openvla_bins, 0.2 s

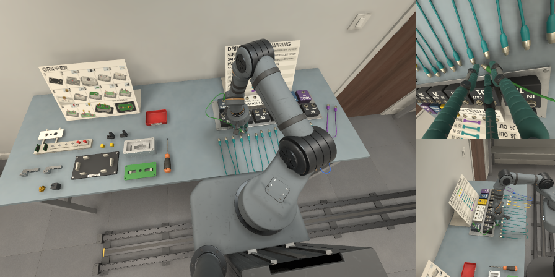R 186 -47 1016, 26 40 88, -82 57 -1, 30. Base. Head -8 62. Camera 907, 0 -47 -88

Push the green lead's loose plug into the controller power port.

127 127 130 128 126 125 1 128 128 128 128 128
